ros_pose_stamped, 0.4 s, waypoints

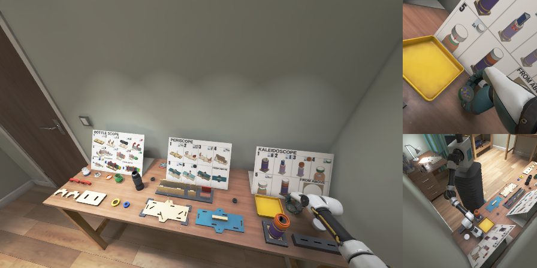R 398 -589 821, 0 0 -100, 99 -10 0, 36, tips 15 20 124, 23 71 126, 6 71 125, -10 40 66, -21 39 60. Base. Camera 79 -22 1573, 83 -15 -54, -18 -98 0
pose: {position: {x: 0.3984, y: -0.5895, z: 0.8212}, orientation: {x: -0.742, y: -0.670, z: -0.001, w: 0.000}}
gripper: {position: 0.0364}
thumb: {thumb_x: 0.0150, thumb_y: 0.0196, thumb_z: 0.1244}
index: {index_x: 0.0234, index_y: 0.0712, index_z: 0.1257}
middle: {middle_x: 0.0063, middle_y: 0.0709, middle_z: 0.1254}
ring: {ring_x: -0.0098, ring_y: 0.0400, ring_z: 0.0659}
little: {little_x: -0.0214, little_y: 0.0389, little_z: 0.0596}
base: {forward: 0.0000, left: 0.0000, turn_left: 0.000}

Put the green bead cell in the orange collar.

pose: {position: {x: 0.4020, y: -0.5766, z: 0.8638}, orientation: {x: -0.754, y: -0.657, z: 0.003, w: 0.027}}
gripper: {position: 0.0190}
thumb: {thumb_x: 0.0170, thumb_y: 0.0405, thumb_z: 0.1194}
index: {index_x: 0.0224, index_y: 0.0617, index_z: 0.1235}
middle: {middle_x: 0.0063, middle_y: 0.0626, middle_z: 0.1226}
ring: {ring_x: -0.0098, ring_y: 0.0400, ring_z: 0.0630}
little: {little_x: -0.0203, little_y: 0.0389, little_z: 0.0566}
base: {forward: 0.0002, left: 0.0000, turn_left: 0.000}
